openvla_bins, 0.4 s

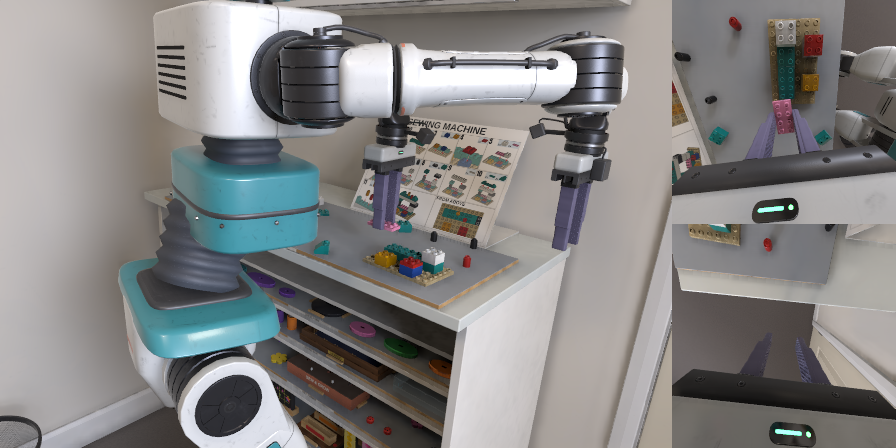R 431 30 932, -4 95 30, 71 -18 68, 44. L 103 -6 1064, -6 95 31, -63 21 -75, 31. Base. Camera 395, 5 -95 -30

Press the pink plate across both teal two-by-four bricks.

128 128 128 128 128 128 89 161 148 91 126 149 135 0 128 128 128
